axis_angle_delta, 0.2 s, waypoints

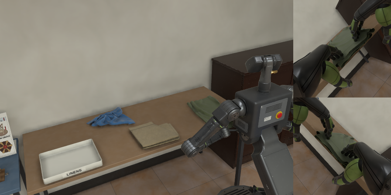R 307 -59 2, 41 19 -89, 81 38 45, 79, tips 15 -1 124, 21 93 126, 4 94 125, -12 95 122, -27 95 107. L 304 68 1, 42 -18 -89, -81 36 -46, 79, tips 15 1 124, 22 -93 126, 4 -94 125, -13 -95 121, -27 -96 107. Base. Camera -1047 1150 1166, 83 -33 -45, -40 -92 -6

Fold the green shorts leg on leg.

right position: 0.2 0.0 0.4; rotation: 0.40 -0.91 -0.14 3.6; gripper: 7.9; thumb: 0.0 0.0 0.0; index: 0.0 0.1 0.0; middle: 0.0 0.1 0.0; ring: 0.0 0.0 0.0; little: 0.0 0.1 0.0
left position: 0.1 0.0 0.5; rotation: -0.38 -0.91 0.15 3.3; gripper: 7.8; thumb: 0.0 0.0 0.0; index: 0.0 0.0 -0.1; middle: 0.0 0.1 0.0; ring: 0.0 0.0 0.0; little: 0.0 0.0 0.0
base: 0.0 0.0 0.0
